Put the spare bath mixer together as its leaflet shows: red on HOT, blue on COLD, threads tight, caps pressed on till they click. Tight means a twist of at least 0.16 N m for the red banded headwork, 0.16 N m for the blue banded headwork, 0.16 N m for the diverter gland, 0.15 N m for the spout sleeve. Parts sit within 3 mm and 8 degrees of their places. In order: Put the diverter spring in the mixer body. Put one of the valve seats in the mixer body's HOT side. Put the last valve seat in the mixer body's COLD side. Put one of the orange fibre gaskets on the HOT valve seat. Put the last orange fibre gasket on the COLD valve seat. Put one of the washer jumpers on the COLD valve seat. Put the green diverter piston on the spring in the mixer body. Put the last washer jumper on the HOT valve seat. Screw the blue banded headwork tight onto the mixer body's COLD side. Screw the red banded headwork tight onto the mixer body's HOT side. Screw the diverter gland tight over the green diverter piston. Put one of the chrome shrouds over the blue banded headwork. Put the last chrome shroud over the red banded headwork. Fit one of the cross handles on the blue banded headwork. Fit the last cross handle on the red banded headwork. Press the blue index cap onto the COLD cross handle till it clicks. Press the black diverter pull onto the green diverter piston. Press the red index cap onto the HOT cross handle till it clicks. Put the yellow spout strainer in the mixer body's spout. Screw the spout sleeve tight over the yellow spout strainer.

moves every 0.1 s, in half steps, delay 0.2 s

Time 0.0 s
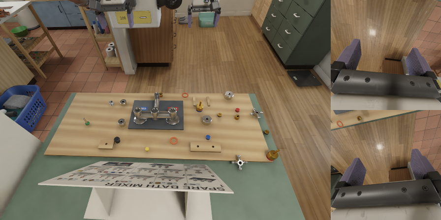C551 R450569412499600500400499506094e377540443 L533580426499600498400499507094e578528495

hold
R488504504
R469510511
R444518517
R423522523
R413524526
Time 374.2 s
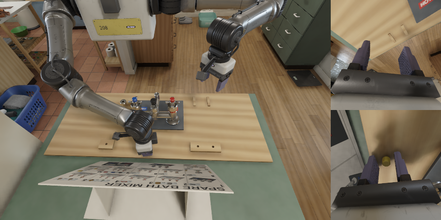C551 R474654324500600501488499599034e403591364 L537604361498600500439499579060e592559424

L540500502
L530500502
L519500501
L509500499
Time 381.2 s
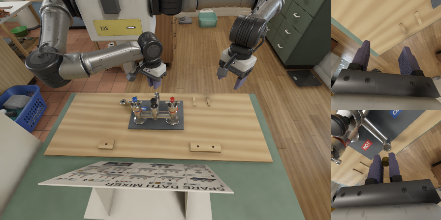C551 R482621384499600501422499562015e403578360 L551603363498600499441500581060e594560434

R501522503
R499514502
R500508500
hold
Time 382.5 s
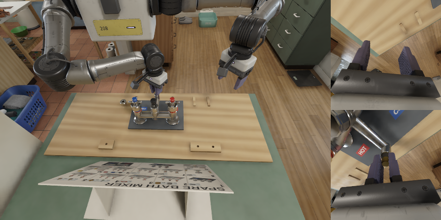C551 R483632385499600501422499562015e403584361 L551603363498600499441500581060e594560434

R500502500
hold
hold
hold
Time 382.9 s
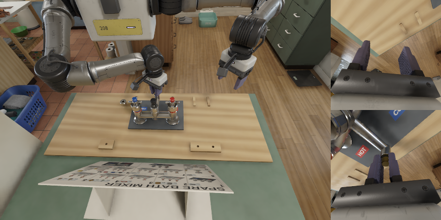C551 R483633385499600501422499562015e403585362 L551603362498600499441500581060e594560434

hold
R500502500
R500506500
R500506500
R500506500
hold
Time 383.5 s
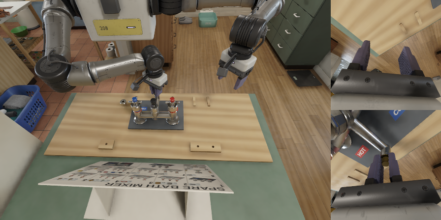C551 R483634385499600501422499562015e403585362 L551603363498600499441500581060e594560434

R502506501
R502506501
hold
hold
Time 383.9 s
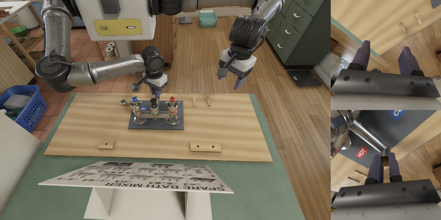C551 R483635385499600501422499562015e403586362 L551603362498600499441500581060e594560434

hold
R502500501501500498531
hold
hold
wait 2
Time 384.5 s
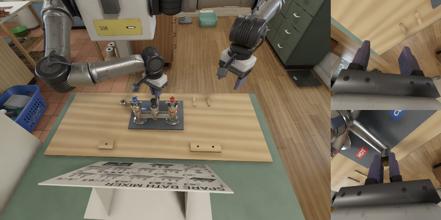C551 R483635385500600501422499562015e403586362 L551603362498600499441500581060e594560434

hold
hold
hold
hold
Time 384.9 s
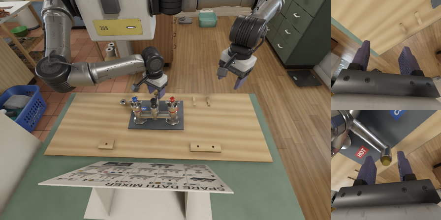C551 R483635385500600501422499562046e403586362 L551603363498600499441500581060e594560434

hold
R500498500
R500492500
R498482499
R494472500
R482468501500498500500
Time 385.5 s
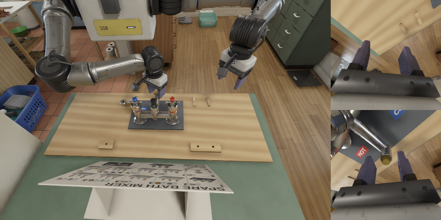C551 R483634385500600501422499562046e403586362 L551603363498600499441500581060e594560434

R466470503499496502500
R455476505499488502500
R452484506500476500500
R455492505500468500500
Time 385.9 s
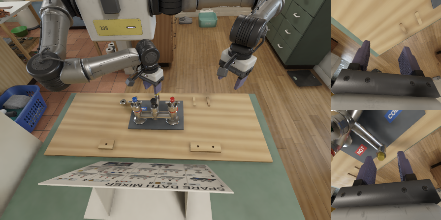C551 R478627386500600501420499560046e400582360 L551603362498600499441500581060e594560434

R457496504500466500500
R462498504500466500500
R464502502502466501500
R466504503502466501500
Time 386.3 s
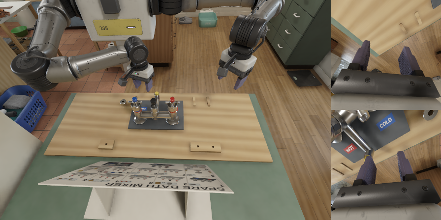C551 R468625387500600500408500540046e391579359 L551603363498600499441500581060e594560434

R468504504500464500500
R469504502499464502500
R469506502499466502500
R469508502500466500500
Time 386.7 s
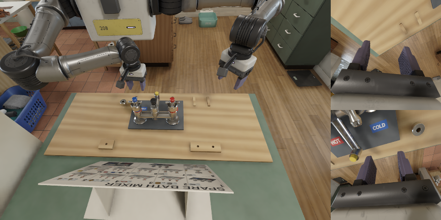C551 R460626388500600500401500514046e383578358 L551603363498600499441500581060e594560434

R469510502500466500500
R469512502500466500500
R471516501500466500500
R469518502500464500500
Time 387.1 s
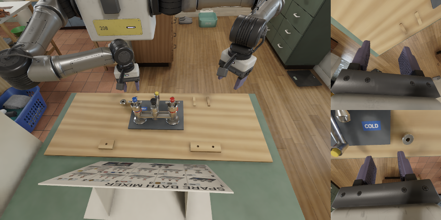C551 R453628389499600500401499488046e377577358 L551603363498600499441500581060e594560434

R469520502500466500500
R468526504500466500500
R466534503500468500500
R467540501500474500500
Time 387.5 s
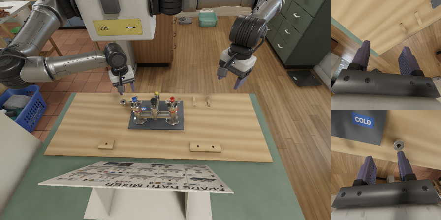C551 R446632389500600500407500463046e371576359 L551603362498600499441500581060e594560434

R471544501502484501500
R478544500500492500500
R487540499
R494530500
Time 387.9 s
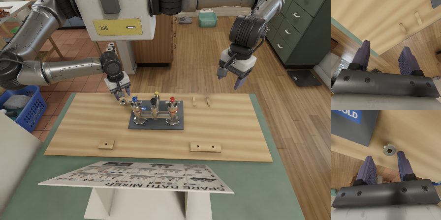C551 R439641389500600500415500448046e364579360 L551603362498600499441500581060e594560434

R496520498
R496512498
R498506499
hold
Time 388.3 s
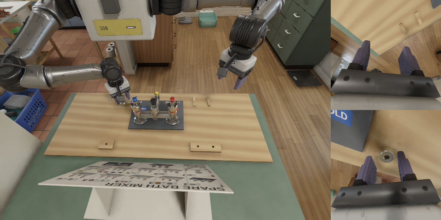C551 R437647389500600500415500447046e362583362 L551603363498600499441500581060e594560434

hold
hold
R500506500
R498512499
R497518501
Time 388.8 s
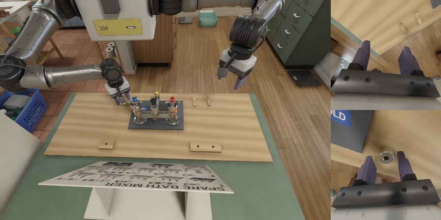C551 R437647389500600500415500447046e362584362 L551603362498600499441500581060e594560434

R499518502
R499516502
R500514500
R500512500
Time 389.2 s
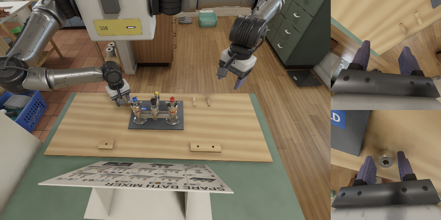C551 R437651389500600500415500447046e362586363 L551603363498600499441500581060e594560434

R500508500
hold
hold
hold
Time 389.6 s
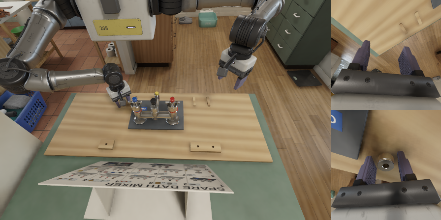C551 R437653389500600500415500447046e362587363 L551603363498600499441500581060e594560434

R500500500500500500495
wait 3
R500500500500500500495
hold
R500500500500500500495
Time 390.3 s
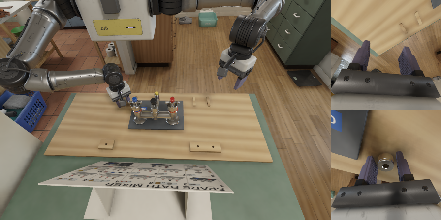C551 R437653389500600500415500447037e362587363 L551603362498600499441500581060e594560434

hold
R500500500500500500495
hold
hold
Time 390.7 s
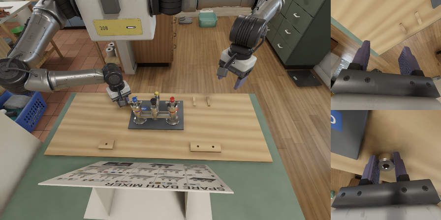C551 R437653389500600500415500447031e362587363 L551603363498600499441500581060e594560434

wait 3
R502494501
R502486501
R503478499
R503470497
R507462499
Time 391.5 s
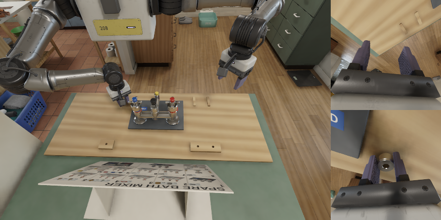C551 R437652389500600500415500447030e362587363 L551603363498600499441500581060e594560434

R513454499
R522446498501492503500
R530442500502484501500
R538446498500476500500
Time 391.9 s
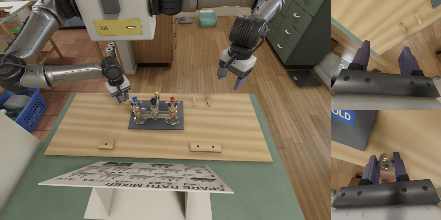C551 R439644389500600499415500447030e364582361 L551603363498600499441500581060e594560434

R540454497500470500500
R541462495500466500500
R538470497500464500500
R538476498500464500500
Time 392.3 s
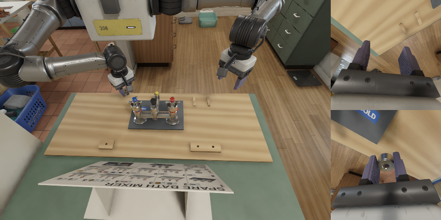C551 R446632388499600500425499433030e372574358 L551603363498600499441500581060e594560434

R536480498500466500500
R536484496500466500500
R536488498500466500500
R536490496499466497500
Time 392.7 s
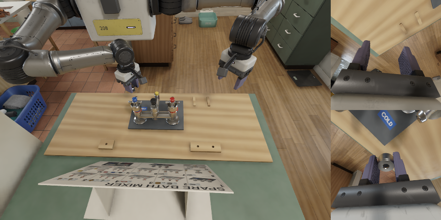C551 R454627387499600500446499416030e380569357 L551603363498600499441500581060e594560434

R536492496499464497500
R538494496500464500500
R541496495500466500500
R543498496500466500500
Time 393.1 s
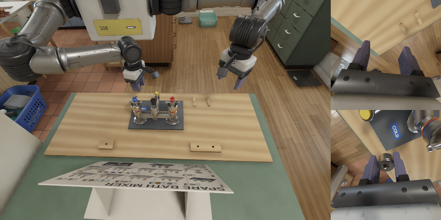C551 R461625386500600499470499405030e387567357 L551603363498600499441500581060e594560434

R542502498500468500500
R543506496500472500500
R541508495498478499500
R536512498498486499500
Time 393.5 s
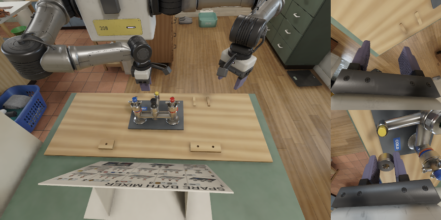C551 R470624385500600499495499400030e396566357 L551603362498600499441500581060e594560434

R529514499500494500500
R520512500
R511510500
R504506500
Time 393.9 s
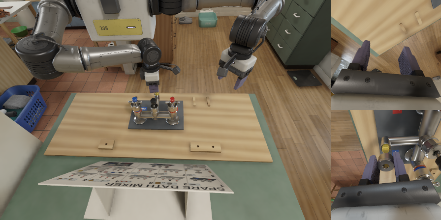C551 R478627384500600499506499400030e404568359 L551603363498600499441500581060e594560434

hold
hold
R500504500
R500510500
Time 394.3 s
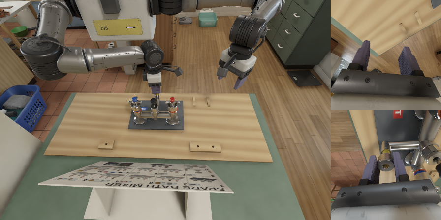C551 R480628384500600499506499400030e405568359 L551603362498600499441500581060e594560434

R498514499
R498514499
R500512500
R501510498
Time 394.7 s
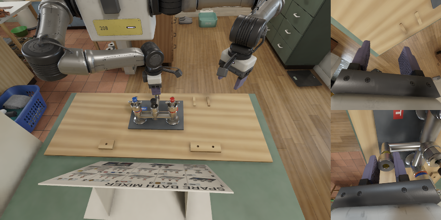C551 R479630384500600499506499400030e405569359 L551603363498600499441500581060e594560434

R501506498
hold
hold
R500502500
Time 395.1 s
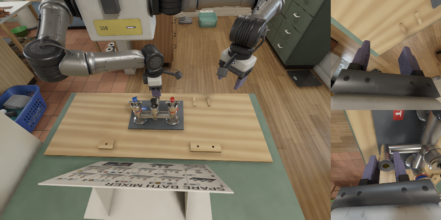C551 R480632384500600499506499400030e405571359 L551603363498600499441500581060e594560434

R500504500
R502506501
R502504501
R500504500
R500506500
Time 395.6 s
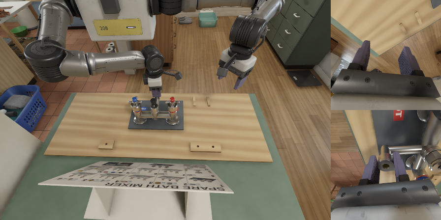C551 R480633384500600499506499400030e405571359 L551603363498600499441500581060e594560434

R500506500
R502504501
hold
hold
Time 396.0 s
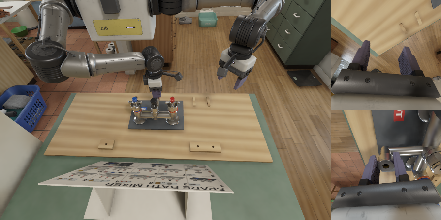C551 R480634384500600499506499400030e405572360 L551603363498600499441500581060e594560434

hold
R500504500500502500500
R500504500500518500500
R500504500500540500500
R500504500500564500500
R500504500500582500500
R500504500500592500500e495526502
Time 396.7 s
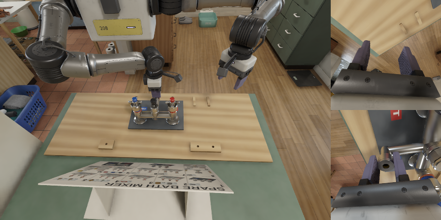C551 R480634384500600499492499400030e405572360 L551603362498600499441500581060e594560434

R500504500500594500500
R500504500500594500500
R502504501500592500500
R502504501500592500500
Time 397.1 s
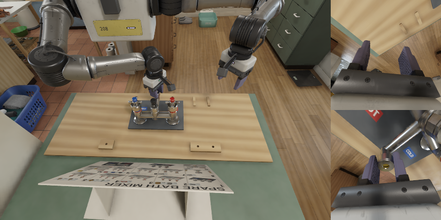C551 R480634385499600500433499425030e404577360 L551603363498600499441500581060e594560434

R502504501501594498500
R502504501501594498500
R504504502500594500500
R504504502500594500500e497530507
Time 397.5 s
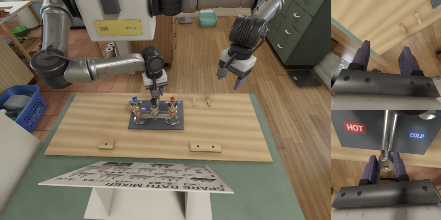C551 R481634385499600500401499485030e404580361 L551603362498600499441500581060e594560434

R504504502500592500500e496534509
R503504503501592498500
R503504503501594498500
R504504502500594500500
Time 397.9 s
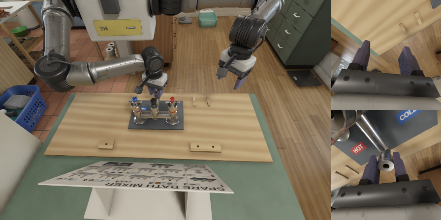C551 R482634385499600501414499551030e403586362 L551603362498600499441500581060e594560434

R504502502500594500500
R504502502500592500500
R504502502501590498500
R504502502501574498500
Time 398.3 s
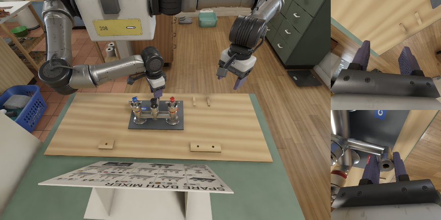C551 R483634384500600501467499594030e402591363 L551603363498600499441499581060e594560434

R504502500500554500500e500524511
R504502500500530500500
hold
hold
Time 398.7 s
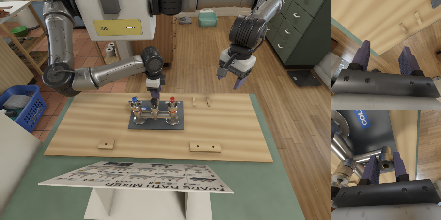C551 R483635383500600501520499598030e402596365 L551603362498600499441500581060e594560434

R504502500498500499515
R504502500498500499512
hold
R504502500501500498500
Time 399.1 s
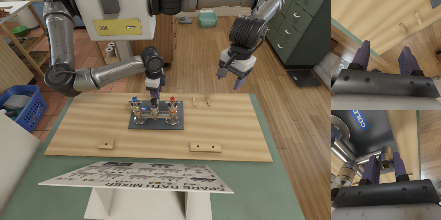C551 R483635383500600500524500597030e402596366 L551603363498600499441499581060e594559434

hold
R498500499
hold
hold
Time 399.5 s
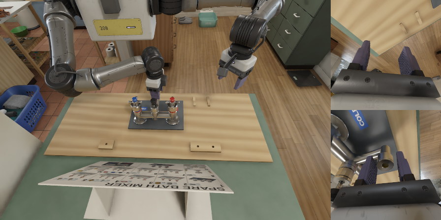C551 R484635383501600501524499597042e402597366 L551603363498600499441500581060e594559434

R502498501500498500500
R500498500500480500500
R500500500500456500500
R499502502500428500500
R499500502500408500500
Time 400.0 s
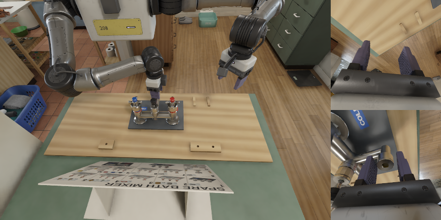C551 R484634383501600501518499598042e402596365 L551603363498600499441500581060e594559434

R500498500500400500500
R500500500500398500500
R501500498500398500500e503476493
R500500500500398500500e503478493
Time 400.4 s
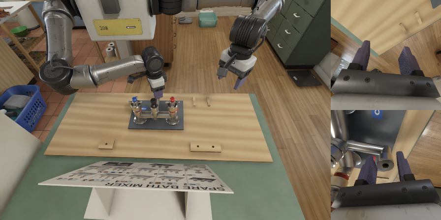C551 R483635385500600501457499590042e403590363 L551603363498600499441500581060e594559434

R500500500500398500500e503476493
R500500500500398500500e502476494
R501500498500398500500
R500500500500398500500
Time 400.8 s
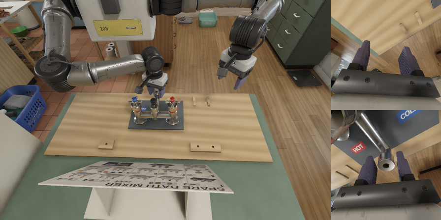C551 R483635386499600501406499535042e403584361 L551603363498600499441500581060e594560434

R500500500500398500500
R500498500500398500500
R500500500500398500500
R499500502500398500500
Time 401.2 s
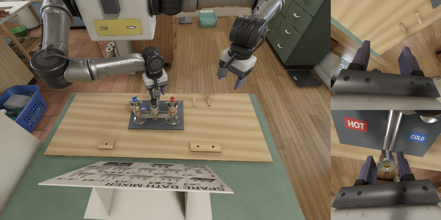C551 R481635386499600500408499460042e404579360 L551603362498600499441500581060e594560434

R500500500500398500500
R500500500500402500500
R500500500500418500500
R500500500500442500500
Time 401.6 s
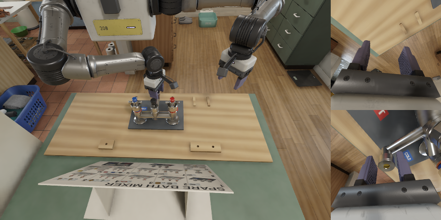C551 R480635385500600499462499408042e405574360 L551603363498600499441500581060e594560434

R500500500500468500500
hold
hold
R500500500500502500495
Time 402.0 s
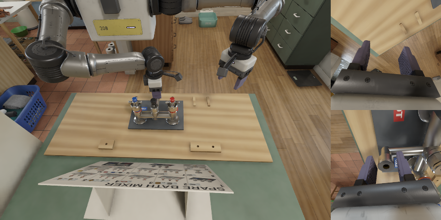C551 R480635384500600499506499400042e406572360 L551603363498600499441500581060e594560434

hold
R500500500500500500500
R500500500500500500505
R500500500500500500505
R500500500500500500505
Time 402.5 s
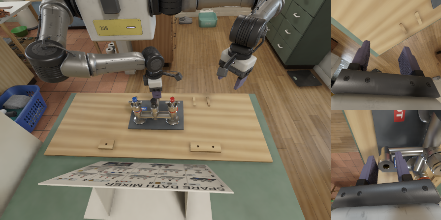C551 R480635384500600499507499400037e406572360 L551603363498600499441500581060e594560434

R500500500500500500505
R500500500500500500505
R500500500500500500505
hold
